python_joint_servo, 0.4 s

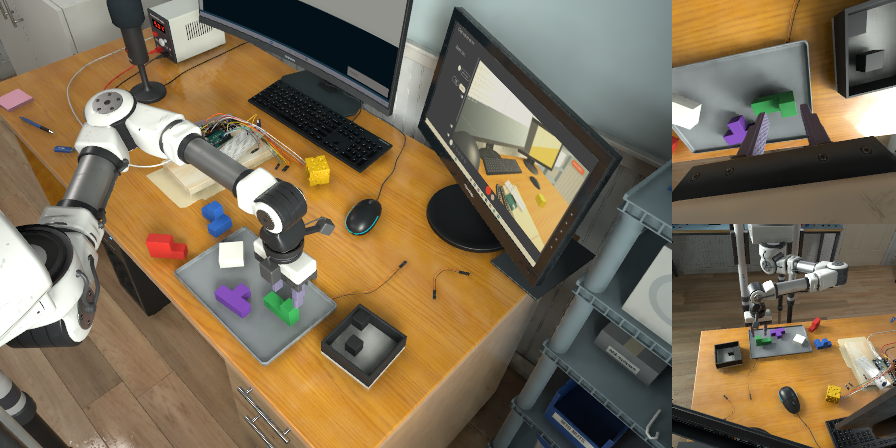R joints -45 101 86 131 79 87 94, 576 -128 836, 0 0 -100, 0 -100 0, 45. Torso joints 527. Base. Camera 183 -597 1661, 51 46 -73, 68 -73 2
arm.servo_j([-0.792, 1.755, 1.494, 2.287, 1.387, 1.511, 1.643])
arm.gripper.move(0.045)
torso.move(0.527)
base.move(0.000, 0.000, 0.000)

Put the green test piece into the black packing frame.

arm.servo_j([-0.776, 1.755, 1.494, 2.286, 1.378, 1.509, 1.621])
